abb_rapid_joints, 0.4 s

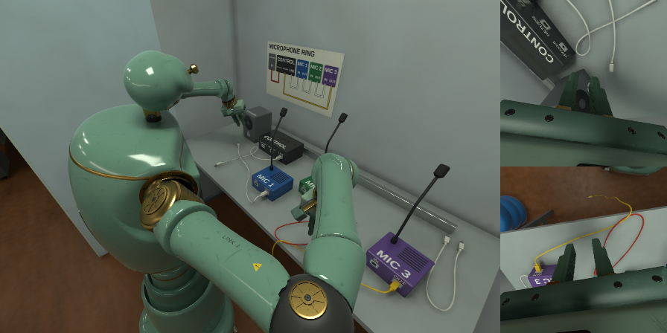R joints 130 70 -115 123 134 -106 64, 407 -324 999, 0 0 -100, -32 95 0, 27. L joints 85 82 -70 120 104 -95 121, 477 400 988, 38 4 -92, -75 60 -29, 19. Torso joints 281. Base. Camera 104 -593 1507, 31 74 -60, 92 -40 -2
T_ROB_R: MoveAbsJ [129.8,70.2,-115.2,122.6,133.8,-105.9,64.5], vmax, fine, tool0;
T_ROB_R: g_MoveTo 26.7;
T_ROB_L: MoveAbsJ [85.2,81.6,-70.1,120.1,103.7,-95.0,121.1], vmax, fine, tool0;
T_ROB_L: g_MoveTo 18.7;
Set_torso [281.0];
Set_base [0.0,0.0,0.0];

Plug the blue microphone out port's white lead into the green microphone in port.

T_ROB_R: MoveAbsJ [129.8,70.2,-115.3,122.5,133.8,-105.9,64.5], vmax, fine, tool0;
T_ROB_L: MoveAbsJ [74.8,91.7,-75.6,117.5,88.4,-68.0,117.6], vmax, fine, tool0;
